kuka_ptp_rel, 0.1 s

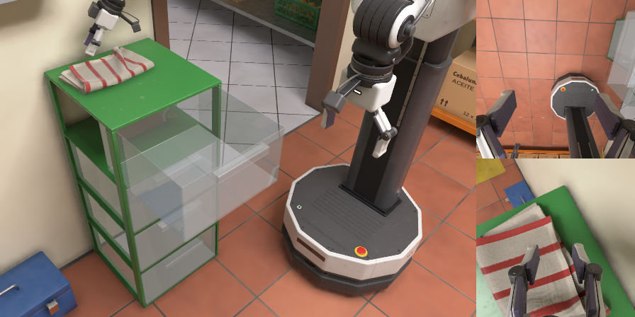R joints 106 34 53 -20 -18 6, 720 -637 962, 48 -28 -84, -43 -90 5, 44. L joints 127 0 67 0 -59 0, 680 248 1112, 0 0 -100, 0 -100 0, 96. Torso joints 752. Camera 1257 534 1580, -54 -53 -65, -72 69 4

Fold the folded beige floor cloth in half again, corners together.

R: PTP_REL {A1 -3.50, A2 -0.91, A3 -5.97, A4 4.09, A5 -2.20, A6 -4.92}
L: PTP_REL {A1 0.10, A2 0.01, A3 0.16, A4 0.00, A5 0.08, A6 -0.01}
